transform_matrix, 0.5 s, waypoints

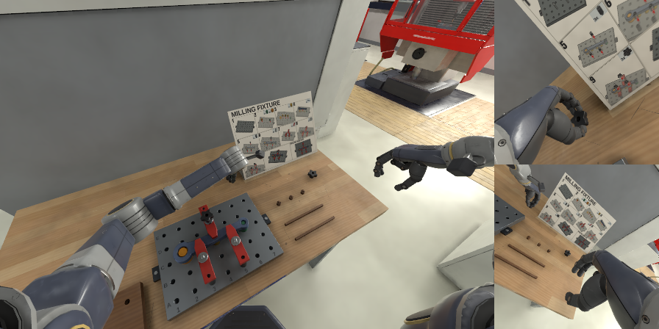R 434 -398 1092, 0 1 -100, 90 44 0, 41, tips 15 19 124, 24 74 125, 7 75 126, -10 40 66, -21 39 60. L 605 66 902, 0 0 -100, -92 -39 0, 26, tips 15 -25 125, 24 -65 125, 6 -67 125, -10 -40 59, -21 -40 54. Base. Head 0 46. Camera 115 -2 1481, 70 0 -72, 0 -100 0
right matrix: -0.436 0.900 -0.002 0.434 0.900 0.436 0.006 -0.398 0.006 0.001 -1.000 1.092; gripper: 0.041; thumb: 0.015 0.019 0.124; index: 0.024 0.074 0.125; middle: 0.007 0.075 0.126; ring: -0.010 0.040 0.066; little: -0.021 0.039 0.060
left matrix: 0.391 -0.920 0.004 0.605 -0.920 -0.391 -0.001 0.066 0.002 -0.003 -1.000 0.902; gripper: 0.026; thumb: 0.015 -0.025 0.125; index: 0.024 -0.065 0.125; middle: 0.006 -0.067 0.125; ring: -0.010 -0.040 0.059; little: -0.021 -0.040 0.054
base: 0.000 0.000 0.000
head: -0.003 0.798

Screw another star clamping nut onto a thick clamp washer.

right matrix: -0.436 0.900 -0.001 0.434 0.900 0.436 0.005 -0.398 0.005 0.001 -1.000 1.093; thumb: 0.016 0.019 0.124; ring: -0.010 0.040 0.065
left matrix: 0.041 -0.999 -0.001 0.503 -0.999 -0.041 -0.002 0.055 0.002 0.001 -1.000 0.940; gripper: 0.010; thumb: 0.016 -0.041 0.119; index: 0.022 -0.057 0.123; middle: 0.005 -0.058 0.121; ring: -0.010 -0.041 0.057; little: -0.021 -0.041 0.052
